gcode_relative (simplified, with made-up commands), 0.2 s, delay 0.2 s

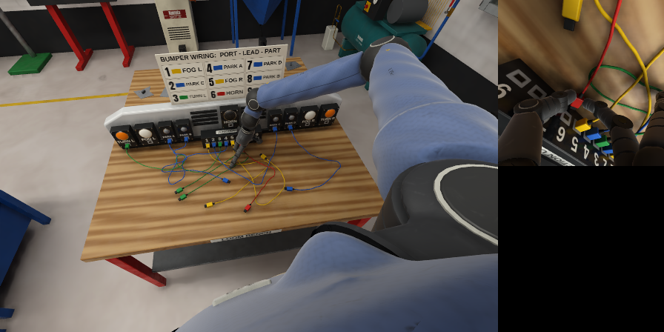R 811 -410 880, 28 2 -96, -44 89 -11, 67, tips 0 -20 175, 15 126 155, -15 13 178. Base. Head -30 53. Camera 121 -46 1751, 52 -30 -80, -51 -86 0

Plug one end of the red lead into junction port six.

G91 G1 X-6.8 Y2.1 Z10.0 A0.0 B0.0 C0.0 S51.6
